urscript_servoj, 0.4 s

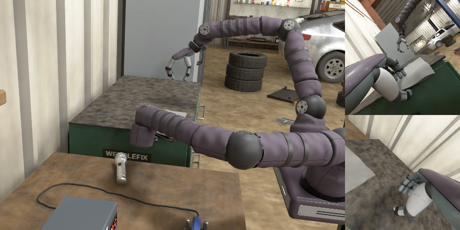R joints 53 17 43 86 -17 41 -22, 619 -469 1099, 5 1 -100, 98 17 5, 40, tips 15 14 139, 21 69 140, 4 69 141, -12 70 136, -27 73 121. L joints 32 74 71 76 -4 49 -85, 655 -65 965, 0 -71 -71, 0 71 -71, 40, tips 15 -14 140, 21 -69 141, 4 -70 140, -12 -70 136, -28 -73 121. Torso joints 514. Camera 483 1233 1482, 8 -94 -32, -99 -11 7
servoj([0.9167, 0.2935, 0.7586, 1.5029, -0.3050, 0.7145, -0.3906]) # right
rq_move(166) # right
set_thumb([0.015, 0.014, 0.139]) # right
set_index([0.021, 0.069, 0.140]) # right
set_middle([0.004, 0.069, 0.141]) # right
set_ring([-0.012, 0.070, 0.136]) # right
set_little([-0.027, 0.073, 0.121]) # right
servoj([0.5534, 1.2960, 1.2320, 1.3239, -0.0735, 0.8628, -1.4793]) # left
rq_move(165) # left
set_thumb([0.015, -0.014, 0.140]) # left
set_index([0.021, -0.069, 0.141]) # left
set_middle([0.004, -0.070, 0.140]) # left
set_ring([-0.012, -0.070, 0.136]) # left
set_little([-0.028, -0.073, 0.121]) # left
set_torso([0.514])

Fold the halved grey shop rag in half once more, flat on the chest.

set_thumb([0.015, 0.015, 0.140]) # right
set_index([0.021, 0.070, 0.141]) # right
set_middle([0.004, 0.069, 0.140]) # right
set_ring([-0.013, 0.071, 0.136]) # right
set_little([-0.027, 0.072, 0.121]) # right
servoj([0.5528, 1.2869, 1.2346, 1.3256, -0.0705, 0.8626, -1.4722]) # left
rq_move(189) # left
set_thumb([0.015, -0.020, 0.140]) # left
set_index([0.021, -0.063, 0.141]) # left
set_middle([0.004, -0.065, 0.140]) # left
set_ring([-0.012, -0.064, 0.136]) # left
set_little([-0.028, -0.067, 0.121]) # left
